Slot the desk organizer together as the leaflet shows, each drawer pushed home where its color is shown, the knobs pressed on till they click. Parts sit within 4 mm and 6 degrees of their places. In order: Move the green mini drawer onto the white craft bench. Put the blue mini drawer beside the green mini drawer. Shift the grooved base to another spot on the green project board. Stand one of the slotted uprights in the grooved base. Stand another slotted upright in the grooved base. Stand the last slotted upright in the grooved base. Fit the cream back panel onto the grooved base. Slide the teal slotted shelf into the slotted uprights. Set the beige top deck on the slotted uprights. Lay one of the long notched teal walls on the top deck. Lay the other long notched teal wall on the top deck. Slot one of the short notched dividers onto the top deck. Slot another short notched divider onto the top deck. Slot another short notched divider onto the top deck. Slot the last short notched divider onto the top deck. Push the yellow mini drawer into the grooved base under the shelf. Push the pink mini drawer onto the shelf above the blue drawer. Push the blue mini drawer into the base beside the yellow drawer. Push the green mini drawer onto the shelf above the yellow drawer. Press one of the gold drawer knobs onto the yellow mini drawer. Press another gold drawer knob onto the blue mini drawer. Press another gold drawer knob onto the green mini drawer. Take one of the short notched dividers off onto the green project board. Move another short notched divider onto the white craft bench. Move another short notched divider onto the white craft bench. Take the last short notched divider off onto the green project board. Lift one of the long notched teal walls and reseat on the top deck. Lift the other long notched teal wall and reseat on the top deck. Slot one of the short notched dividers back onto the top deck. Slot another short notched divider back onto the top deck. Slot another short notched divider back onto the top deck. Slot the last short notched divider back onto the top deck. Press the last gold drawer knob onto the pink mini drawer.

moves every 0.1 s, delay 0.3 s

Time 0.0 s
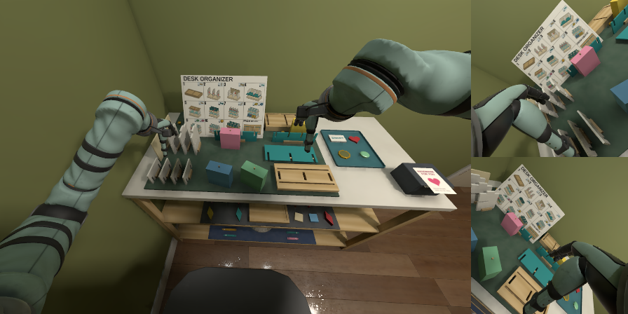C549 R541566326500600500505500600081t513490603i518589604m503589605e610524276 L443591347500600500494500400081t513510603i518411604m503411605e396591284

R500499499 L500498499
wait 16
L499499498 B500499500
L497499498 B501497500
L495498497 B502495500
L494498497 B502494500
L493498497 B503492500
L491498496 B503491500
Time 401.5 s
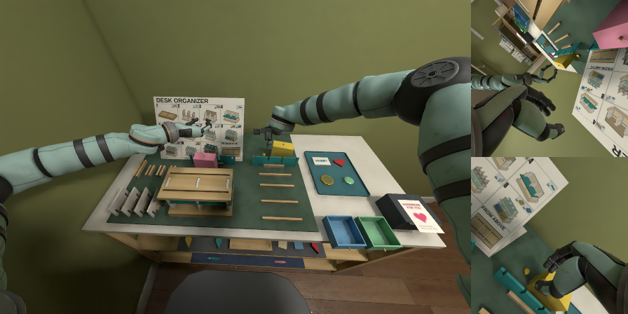C547 R533611374500600500507499600025t513521604i518558605m503558605e570526301 L469583370524508597405483525026t513480604i518442605m503442605e382558286

L451526476457498511500e497486497
L448521475458493513500e498488498
L448514476461489515500e499488498
L451510477465487515500e500491499
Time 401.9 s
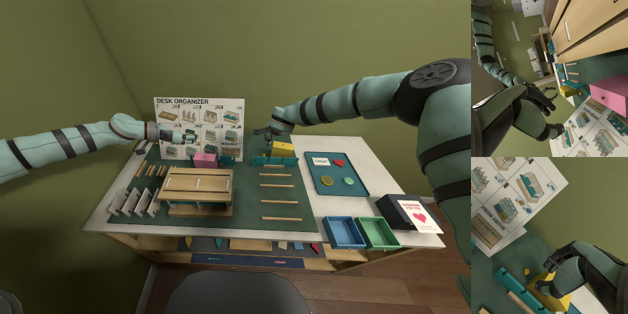C547 R533611374500600501507499600025t513521604i518558605m503558605e570526301 L454597362540561569410509543026t513480604i518442605m503442605e379551284

L458505479470487513500e500493499
L466501482476488511500e500494499
L475499487483490509500e501497502
L486498492490493506500
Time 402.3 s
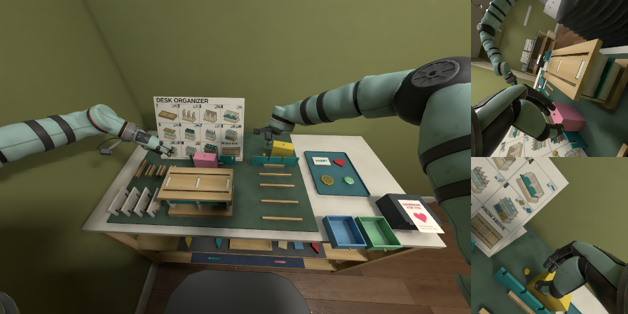C547 R533611374500600500507499600025t513521604i518558605m503558605e570526301 L431605351516595526403510523026t513480604i518442605m503442605e378546281

L494498495495497503500
hold
hold
hold
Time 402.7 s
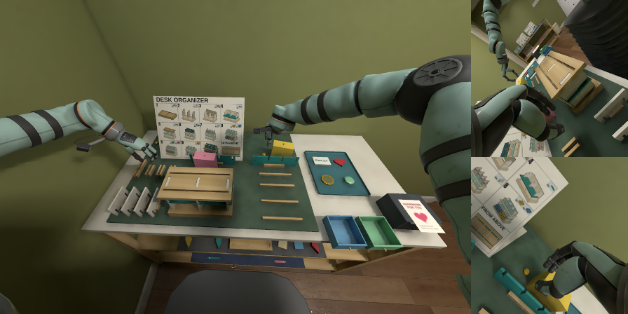C547 R534611374500600501507499600025t513521604i518558605m503558605e570526301 L418606345502600502400501507026t513480604i518442605m503442605e377543280

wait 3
L502498498
hold
hold
R501502499 L501498499
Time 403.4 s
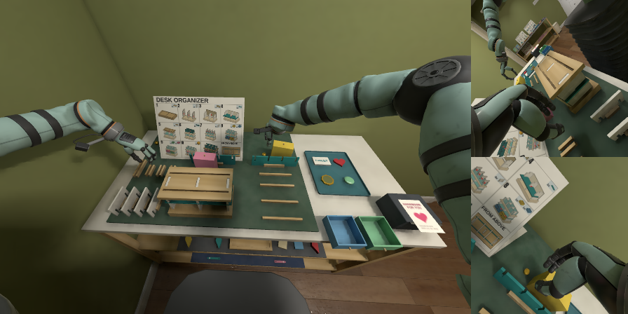C547 R533611374500600500507500600025t513521604i518558605m503558605e570526301 L418606345501600500400501506026t513480604i518442605m503442605e377543280

R501507499
R501515499
R501521499
R501526499
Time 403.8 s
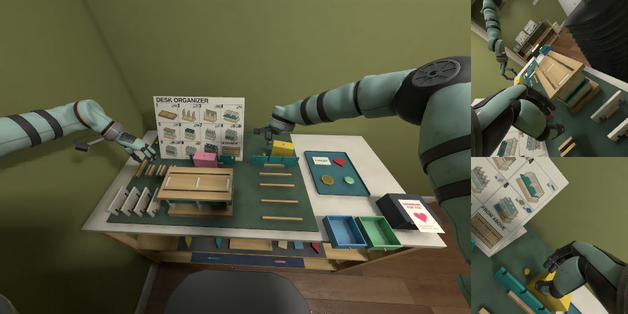C547 R533611374500600500507500600025t513521604i518558605m503558605e570526301 L418606345501600500400501506026t513480604i518442605m503442605e377543280

R501529499
R501528499
R501525499
R502521499
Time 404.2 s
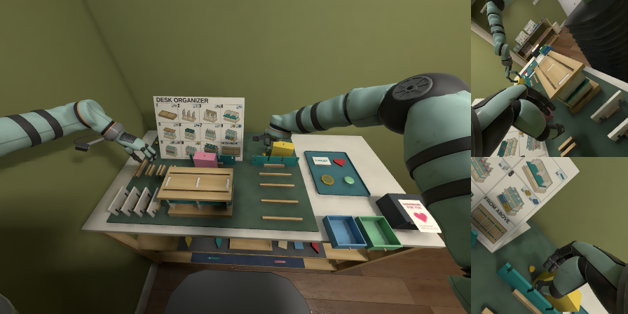C547 R533621374500600500507500600025t513521604i518558605m503558605e569533303 L418606345501600500400500506026t513480604i518442605m503442605e377543280

R501517498
R501514498
R501510498
R501506498 L501498499
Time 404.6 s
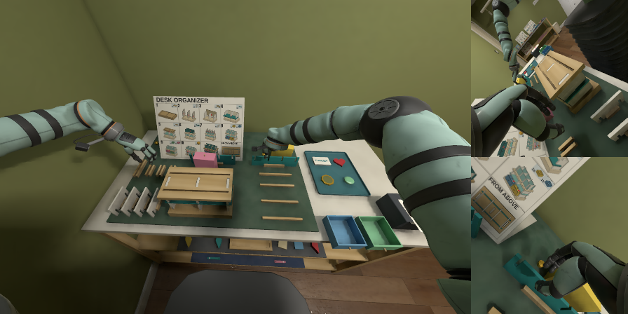C547 R534633375500600500507500600025t513521604i518558605m503558605e567542305 L418606345501600500400500506026t513480604i518442605m503442605e377543280

R501503499
hold
hold
R501499498
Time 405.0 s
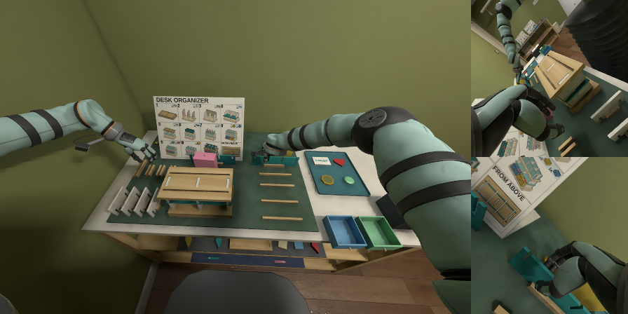C547 R534638374500600500507500600025t513521604i518558605m503558605e566546305 L418606345501600500400501506026t513480604i518442605m503442605e377543280

hold
Rt500502500i500498500m500497500
Rt500504500i500496500m500495500
Ri500496500m500495500
Rt500504500i500496500m500495500
Rt500503500i500495500m500495500
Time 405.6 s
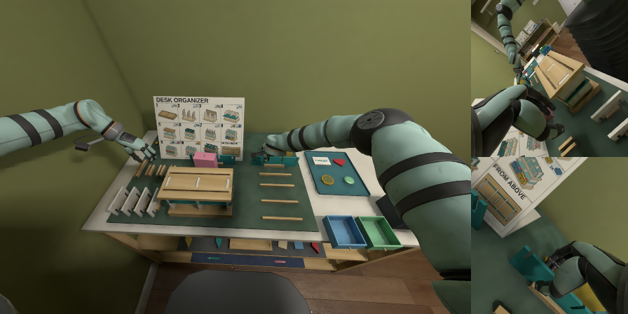C547 R533639374500600500507499600024t513521604i518557605m503558605e566547305 L418606345501600500400501506026t513480604i518442605m503442605e377543280

Rt500503500i500495500m500495500
Rt500503500i500495500m500495500
Rt499503500i500495500m500495500
Rt499503500i500495500m500495500
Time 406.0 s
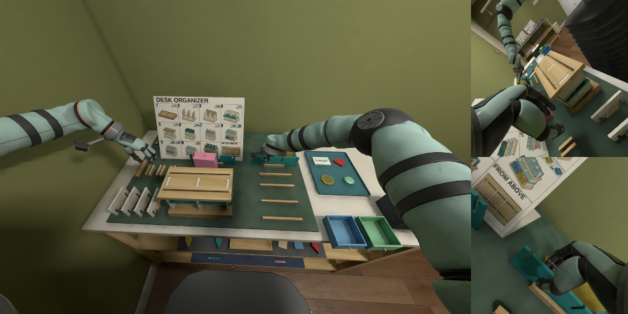C547 R533639374500600500507500600014t513525604i518552605m503551605e566547305 L418606345501600500400501506026t513480604i518442605m503442605e377543280

Rt500504500i500495500m500495500
Rt500501500i500496500m500499500
Rt501506498i499496498m500498498
Rt501512496i499493496m500496497
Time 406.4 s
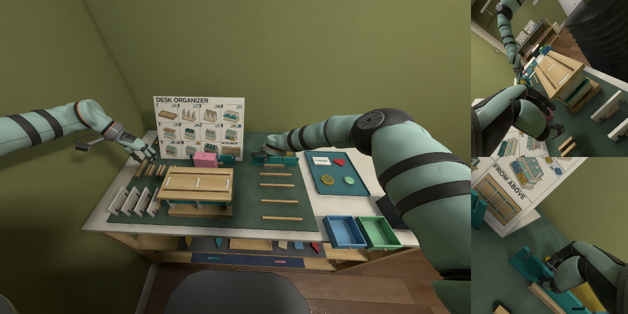C547 R533639374500600500507499600005t513528604i518546606m503546606e566547305 L418606345501600500400501506026t513480604i518442605m503442605e377543280

Rt502516494i499491495m501495497
hold
Rt502515494i499490496m501494497
R501496498
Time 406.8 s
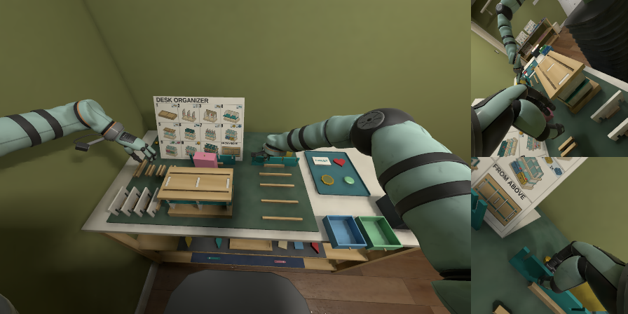C547 R534639374500600500507500600002t513529604i517544605m503544605e566547305 L418606345501600500400501506026t513480604i518442605m503442605e377543280

R501495498
R501494499
R501492499
R501489498
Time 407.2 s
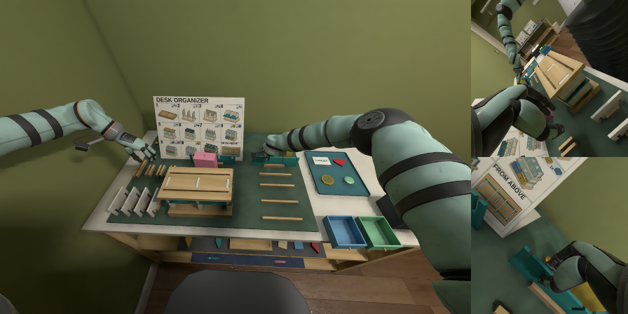C547 R533639374500600500507500600001t513531604i517544605m504544605e566546305 L418606345501600500400501506026t513480604i518442605m503442605e377543280

R501487498
R500485498
R500483498
R501482498
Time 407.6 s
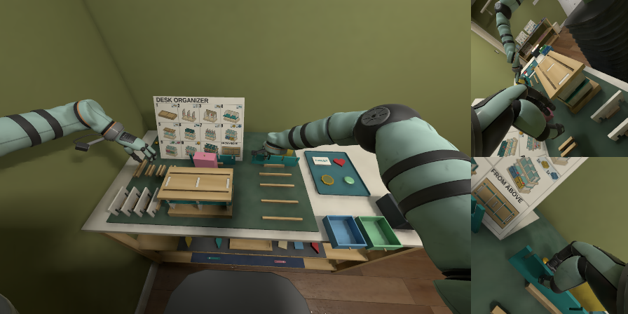C547 R534635374500600501507499600001t513530604i517544605m504544605e567544305 L418606345501600500400501506026t513480604i518442605m503442605e377543280

R501483498
R500484498
R501487499
R501490499
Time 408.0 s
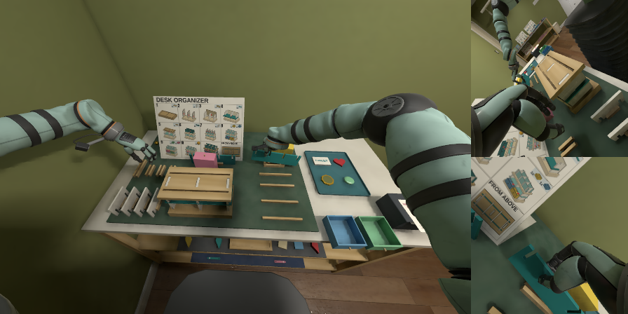C547 R533629374500600501507499600001t513531604i517544605m504544605e568539304 L418606345501600500400501506026t513480604i518442605m503442605e377543280

R501493499
hold
R501497499
hold
